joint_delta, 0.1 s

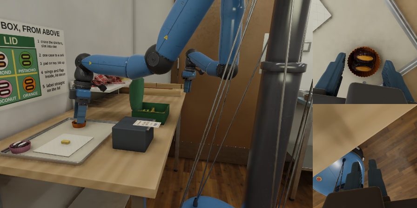R joints 47 -10 119 3 -104 -31, 295 -427 880, 8 -2 -100, -26 -97 0, 14. L joints -5 24 68 -8 -87 56, 602 201 839, 10 13 -99, 78 -63 0, 62. Torso joints 737. Base. Camera 41 814 1100, 34 -91 -24, -94 -35 3

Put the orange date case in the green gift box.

L501502481500519501500 B500500500
